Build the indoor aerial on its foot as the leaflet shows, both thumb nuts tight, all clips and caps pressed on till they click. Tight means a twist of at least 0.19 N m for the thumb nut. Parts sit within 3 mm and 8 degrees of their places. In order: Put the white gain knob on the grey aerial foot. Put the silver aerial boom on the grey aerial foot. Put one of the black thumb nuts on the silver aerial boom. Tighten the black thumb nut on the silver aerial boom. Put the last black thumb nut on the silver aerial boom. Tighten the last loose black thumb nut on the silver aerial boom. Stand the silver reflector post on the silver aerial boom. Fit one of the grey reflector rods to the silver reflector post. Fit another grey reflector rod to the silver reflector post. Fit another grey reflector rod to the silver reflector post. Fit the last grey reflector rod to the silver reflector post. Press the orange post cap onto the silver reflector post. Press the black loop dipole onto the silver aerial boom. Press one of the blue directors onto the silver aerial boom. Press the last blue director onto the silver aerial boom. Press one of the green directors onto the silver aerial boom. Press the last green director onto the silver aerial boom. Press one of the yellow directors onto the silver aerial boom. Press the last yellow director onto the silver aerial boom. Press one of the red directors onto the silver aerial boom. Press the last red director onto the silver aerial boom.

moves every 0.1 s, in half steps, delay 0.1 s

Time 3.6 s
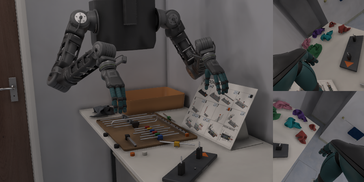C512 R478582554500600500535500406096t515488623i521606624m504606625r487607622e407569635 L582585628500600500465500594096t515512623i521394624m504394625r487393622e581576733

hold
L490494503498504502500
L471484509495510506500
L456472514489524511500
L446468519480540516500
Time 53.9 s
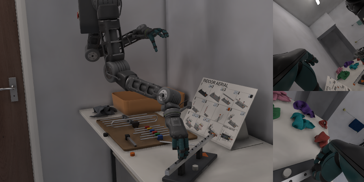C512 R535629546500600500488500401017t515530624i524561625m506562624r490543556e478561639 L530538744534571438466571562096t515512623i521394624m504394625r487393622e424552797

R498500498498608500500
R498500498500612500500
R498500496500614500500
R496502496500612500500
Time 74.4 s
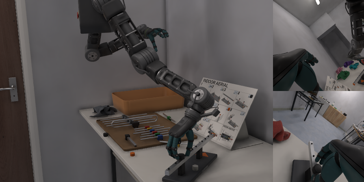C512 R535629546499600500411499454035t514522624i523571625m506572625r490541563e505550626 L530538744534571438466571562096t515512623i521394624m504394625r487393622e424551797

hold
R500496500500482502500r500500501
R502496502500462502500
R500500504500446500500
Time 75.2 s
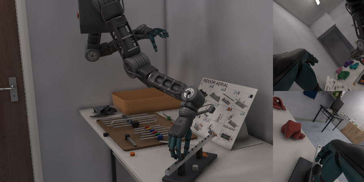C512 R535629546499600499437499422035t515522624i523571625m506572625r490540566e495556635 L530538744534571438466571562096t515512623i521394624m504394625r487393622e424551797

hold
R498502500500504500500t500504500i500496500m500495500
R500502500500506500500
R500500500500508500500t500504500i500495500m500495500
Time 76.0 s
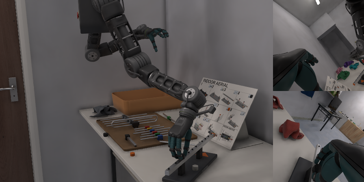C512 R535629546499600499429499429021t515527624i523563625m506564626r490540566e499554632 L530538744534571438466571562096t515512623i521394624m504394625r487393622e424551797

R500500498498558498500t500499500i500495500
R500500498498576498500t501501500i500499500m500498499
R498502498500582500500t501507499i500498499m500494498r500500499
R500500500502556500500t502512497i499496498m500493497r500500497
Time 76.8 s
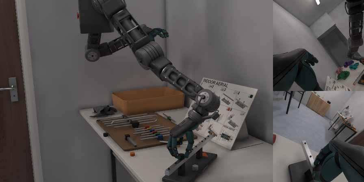C512 R535629546499600500401499484016t516529624i523559625m506563626r490540562e510543616 L530538744534571438466571562096t515512623i521394624m504394625r487393622e424551797

Rr500500497
Rt500510497i499496499m500493497
R500498500500496500500t500503499i500499499m500498499r500500501
R500496500500492500500t500499500i500501500m500501500
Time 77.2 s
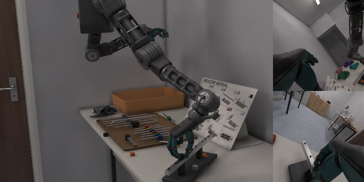C512 R535629546499600500401499484017t516529624i523559625m506563626r490540559e510544616 L530538744534571438466571562096t515512623i521394624m504394625r487393622e424551797

R502494502500480500500t500497500i500503500m500503500
R502492502500464500500t500495500i500505500m500505500
R500500502500448500500t499492500i500511500m500509499r500500503
R500508502500444502500t499496500m500506499r500500504
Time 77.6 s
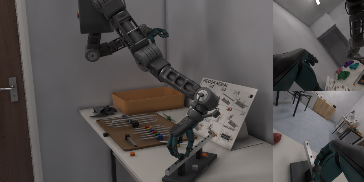C512 R535628546499600500408499460029t516523624i523565625m506569626r490540562e506549624 L530538744534571438466571562096t515512623i521394624m504394625r487393622e424551797

R500506500500464502500i500506501m500503500r500500504
R502502500500486500500
hold
R500500500r500500501
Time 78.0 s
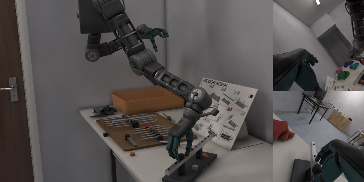C512 R536629546499600499416499446035t515522624i524572626m506572625r490540565e503552628 L530538744534571438466571562096t515512623i521394624m504394625r487393622e424551797

R498500500500496500500
R500496500500470500500
R500494502500438500500
R500496504500412502500
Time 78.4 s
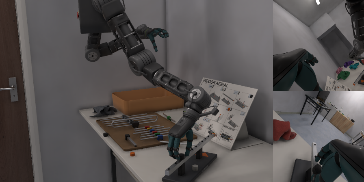C512 R536628546499600499430499429035t515522624i524572626m506572625r490540566e497555633 L530538744534571438466571562096t515512623i521394624m504394625r487393622e424551797

R500494502500396502500
R500494500500392500500e374534514
R498498500500392500500
R496500500500394500500e367510459
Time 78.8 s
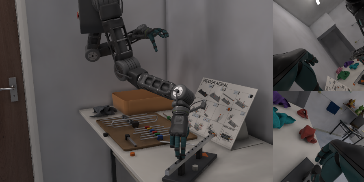C512 R535628546499600499489499401035t515522624i524572626m506572625r490540566e474562637 L530538745534571438466571562096t515512623i521394624m504394625r487393622e424552797

R500498500502394498500
R498500500502400498500
R496500498502406498500
R498502500502412500500
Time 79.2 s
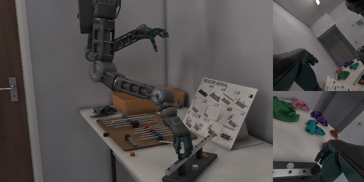C512 R535628546500600499565499424035t515522624i524572626m506572625r490540566e449558620 L530538744534571438466571562096t515512623i521394624m504394625r487393622e424552797

R496504498502420500500e443438382
R496508498504426500500
R498508498504438498500
R499502494502464498500
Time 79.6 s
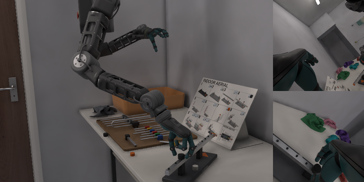C512 R534629546500600499593499464035t515522624i524572626m506572625r490540566e441545597 L530538745534571438466571562096t515512623i521394624m504394625r487393622e424551797

hold
hold
hold
R500500498
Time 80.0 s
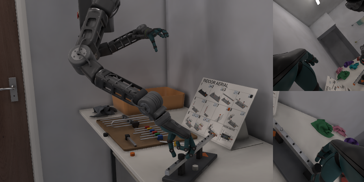C512 R534629546501600500596499474035t515522624i524572626m506572625r490540566e441543594 L530538744534571438466571562096t515512623i521394624m504394625r487393622e424551797

Rt500501501i500497500m500497500
R500500500500502500500t500504501i500494500m500495500
R500500500500504500500t500505500i500494500m500495500
R500500500500508500500t500506500i500494500m500495500
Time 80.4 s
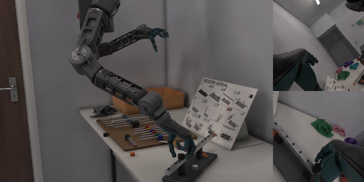C512 R534629546501600500596499473029t515524625i524567626m506568626r490540566e441543595 L530538744534571438466571562096t515512623i521394624m504394625r487393622e424551797

R500500500500510500500t500506500i500494500m500495500
R500498500500514500500t500505500i500494500m500495500
R500500500500520500500t500500499i500499500m500494500
R500500502500536500500t500506499i499496499m500498499
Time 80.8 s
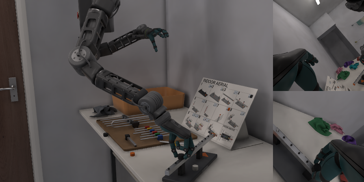C512 R535628546501600500593499464020t515529625i524563626m506564626r490540566e441546598 L530538744534571438466571562096t515512623i521394624m504394625r487393622e424551797

R502500502500556500500t501512497i499493498m500496498r500500498
R502500502498574500500t502517495i499491497m500494496r500500497
R502498498498584500500t503517495i499491497m500492496r500500497
R504498498498590500500i498491497r500500497
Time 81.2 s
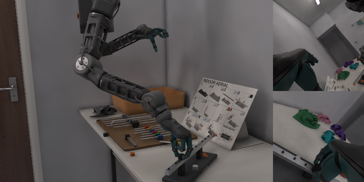C512 R535629546501600500570499428017t514531624i524562626m506563625r490540564e449557619 L530538744534571438466571562096t515512623i521394624m504394625r487393622e424551797

R504498496498598500500r500500497
R504498498498604500500t504516495r500500497
R504498498498606502500r500500497e631498555
R502498496498606502500
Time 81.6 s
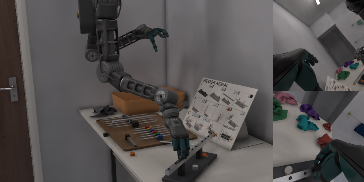C512 R535629546501600500506500400017t514530624i524561626m506563625r490540560e475561638 L530538745535571438466571562096t515512623i521394624m504394625r487393622e424551797

R502498496498606502500r500501497
R502498496498608500500
R502500496498608500500
R502500496498606502500t504516495m500494498r500501499
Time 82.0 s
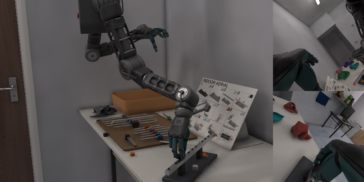C512 R535629547500600499435500424017t514530624i524561626m506562625r490541557e498555633 L530538745535571438466571562096t515512623i521394624m504394625r487393622e424552797

R501500494500606502500
R501500494500590500500
R500498496500552500500
Rt506516495m499493497r500501500
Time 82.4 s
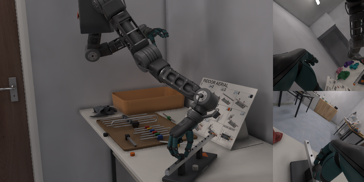C512 R536629547499600499402499482017t513530624i524561626m506563625r490542556e510544617 L530538744535571438466571562096t515512623i521394624m504394625r487393622e424552797

hold
hold
R500498496500496500500t503510498i499495499m500496499
R500496496500492500500t500502500i500499500m500499500
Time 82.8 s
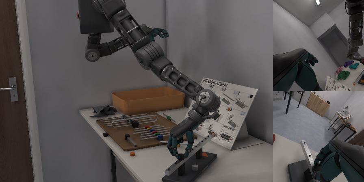C512 R535629547498600500401498485017t514530624i524561626m505563625r490543556e510544616 L530538744534571438466571562096t515512623i521394624m504394625r487393622e424552797

R500492496500478500500t500498500i500501500m500502500
R500492496500462500500t500496500i500503500m500504500
R500500500500448500500t500493499i500510499m501508499r500499501
R502508502502446500500t500492500m501508500r500498505
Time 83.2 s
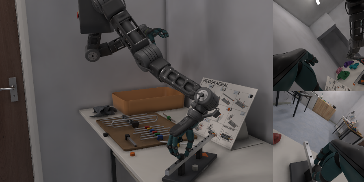C512 R535628546499600499406498465024t514527624i524564626m505566625r490543556e506549624 L530538744534571438466571562096t515512623i521394624m504394625r487393622e424552797

R500508504500464500500t501496500m501504500r500497506
R500502500500486500500r500498506
Rr500500505
R502500498500500500500
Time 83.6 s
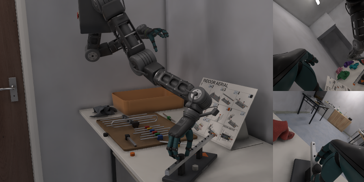C512 R535629546499600500416499446036t515521624i524572625m507572625r490540563e503552628 L530538744534571438466571562096t515512623i521394624m504394625r487393622e424552797

Rr500500502
R500498500500494500500
R500496500500468500500
R500498502500438500500
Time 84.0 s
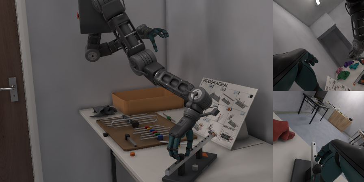C512 R536628546499600499421499438036t515521624i524572625m507572625r490540566e501553630 L530538744534571438466571562096t515512623i521394624m504394625r487393622e424552797

R498498504500412500500
R498494502500398500500
R498494500500392502500e372532512
R498498500500392502500e361522479
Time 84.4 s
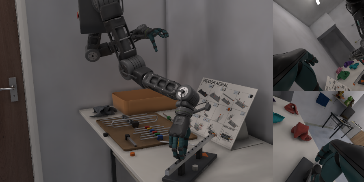C512 R535628546500600499469499405036t515521624i524572625m507572625r490540566e481560638 L530538744534571438466571562096t515512623i521394624m504394625r487393622e424552797

R498500500500394500500
R500498500502394498500
R500498502502400498500
R496500498502406498500
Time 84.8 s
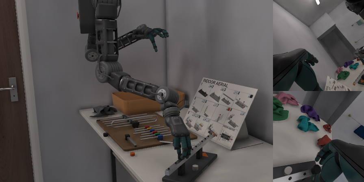C512 R535627546500600498552499414036t515521624i524572625m507572625r490540566e455560625 L530538744534571438466571562096t515512623i521394624m504394625r487393622e424551797

R498502500502412498500
R496504500502420500500
R496506498504428500500e466434388
R496508498504438500500
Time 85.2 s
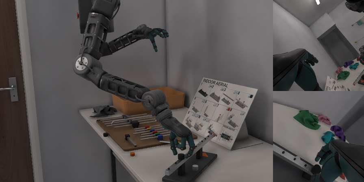C512 R535628546500600498588499452036t515521624i524572625m507572625r490540566e441548601 L530538744534571438466571562096t515512623i521394624m504394625r487393622e424551797

R498504496502462498500
hold
hold
hold
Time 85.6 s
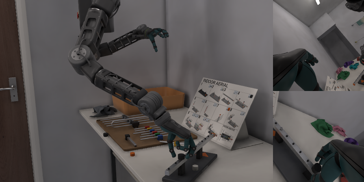C512 R534629546501600500597499474036t515521624i524572625m507572625r490540566e441543594 L530538744534571438466571562096t515512623i521394624m504394625r487393622e424552797

hold
Rt500501500i500499500m500499500
R500500500500502500500t500505500i500496500m500495500
R500500500500506500500i500496500
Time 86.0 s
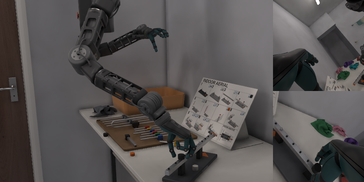C512 R534629546501600500596499473030t515524624i524570625m507569625r490540566e441543594 L530538744534571438466571562096t515512623i521394624m504394625r487393622e424552797

R502500500500508500500t500504500i500496500m500495500
R502500500500510500500t500504500i500496500m500495500
R500500500500516500500t500504500i500496500m500495500
R500500502500524500500t500504500i500496500m500495500
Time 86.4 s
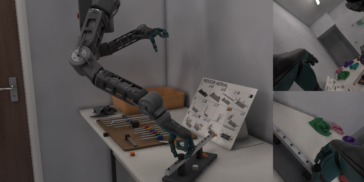C512 R535629546501600500594499465022t515528624i524565625m507564625r490540566e441545597 L530538744534571438466571562096t515512623i521394624m504394625r487393622e424552797

R502500502500542500500t500499500i500496500m499500500
R502500500500564500500i500495500
R502500502498578500500i500495500
R502500500498586500500t501508499i499499500m500496499
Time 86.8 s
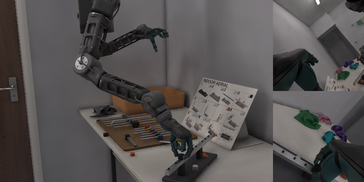C512 R535629546501600500572499431021t515527625i525561626m506564625r490540566e447556615 L530538744535571438466571562096t515512623i521394624m504394625r487393622e424552797

R500500498498592500500t501513497i498497498m500493498r500500497
R500500498498600500500t502518495i498494497m500491497
R502500498498606502500t502516495m500493497r500500497e631508577
R502500498498606502500t501516495i499493498m500492497r500500497
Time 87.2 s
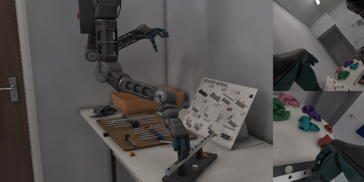C512 R535629546501600500500500400017t515530624i523561625m506562625r490540562e470562636 L530538744535571438466571562096t515512623i521394624m504394625r487393622e424552797

R502500498498606502500
R502500498498606502500r500500497
R500500496498608500500
R500500498498608500500r500501497
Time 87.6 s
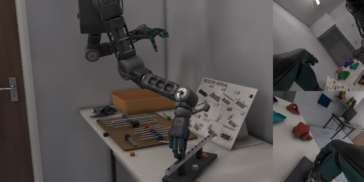C512 R535629546500600499438499422017t514530624i524560625m506562625r490540559e494556635 L530538744535571438466571562096t515512623i521394624m504394625r487393622e424552797

R500500496500606500500
R498502496500606500500
R498500498500580500500t504516496i499494498r500501499
R500500498502538500500
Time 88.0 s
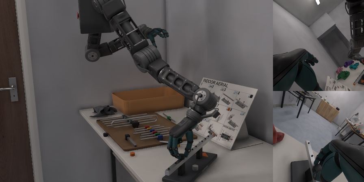C512 R535629546499600499402499480017t513530624i524560625m506563625r490541557e510545618 L530538744535571438466571562096t515512623i521394624m504394625r487393622e424552797

R500500498502510500500
R500500498r499501499
Rt503515495i499494498
R500500498500498500500t501507498i499497499m500496498r500501500
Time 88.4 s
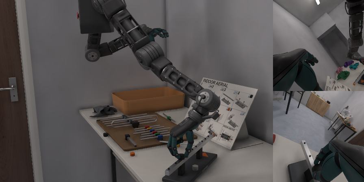C512 R535629546499600500401499485017t514530624i524561625m506563625r489543556e510544616 L530538744534571438466571562096t515512623i521394624m504394625r487393622e424552797

R500498498500496500500t500499500i500501500m500501500r501499501
R500496498500484500500t500498500i500502500m500502500
R500492498500468500500t500496500i500504500m500504500
R500496500500454500500t501492500i500509500m500509500r500499503
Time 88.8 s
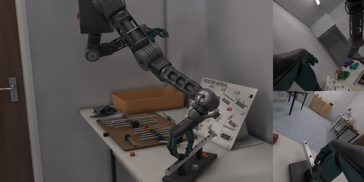C512 R535628546499600500404499473023t514527624i524563625m506566626r490542557e509546620 L530538744534571438466571562096t515512623i521394624m504394625r487393622e424552797

R502506502500444500500r500499505
R502508504500454500500t501497500m500504500r500499506
R500504502500478500500i500502500r500499505
R500500498500494500500r500500504
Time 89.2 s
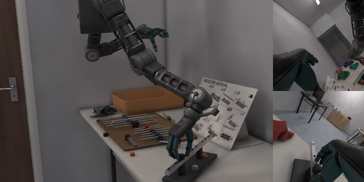C512 R535629546499600499416499446036t515521624i524571625m506573626r490540563e503552628 L530538745534571438466571562096t515512623i521394624m504394625r487393622e424552797

hold
hold
R500500502500482500500
R502496500500450500500
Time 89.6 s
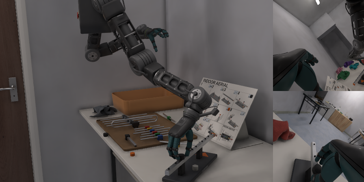C512 R536629546499600499422499438036t515521624i524571625m506572626r490541566e502552629 L530538744534571438466571562096t515512623i521394624m504394625r487393622e424552797

R500496502500420502500
R498494502500402502500
R498494502500396500500e389534530
R498496500500396500500e368526494
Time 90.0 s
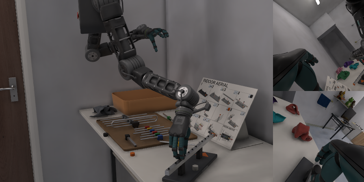C512 R535628546500600499480499402036t515521624i524572625m506572626r490541566e484560638 L530537744534571438466571562096t515512623i521394624m504394625r487393622e424552797

R498500500500396500500e363516465
R498500500502394500500
R500500502502396498500
R500498500502402498500
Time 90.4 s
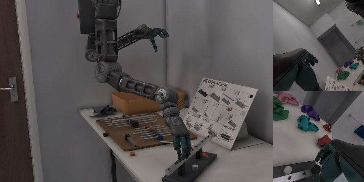C512 R535628546500600499552499415036t515521624i524572625m506572626r490541566e457561627 L530538744534571438466571562096t515512623i521394624m504394625r487393622e424552797

R498500500502410498500
R498504498502418500500
R496508498502424500500e457434383
R496508498504430498500e480432394
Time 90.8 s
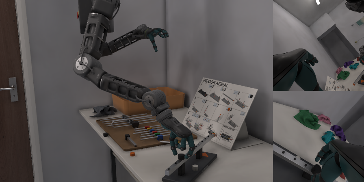C512 R535628546500600499588499453036t515521624i524572625m506572626r490541566e442549604 L530538744534571438466571562096t515512623i521394624m504394625r487393622e424552797

R496504498504450498500e495448423
R498500496502476500500
hold
R500502500
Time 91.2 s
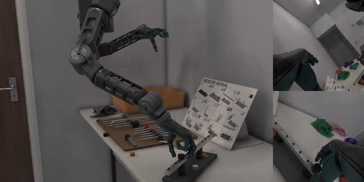C512 R535629546501600500597499474036t515521624i524572625m506572626r490541566e441543594 L530538744534571438466571562096t515512623i521394624m504394625r487393622e424551797

hold
hold
hold
R500500500500504500500t500505500i500496500m500494499
R500500500500506500500
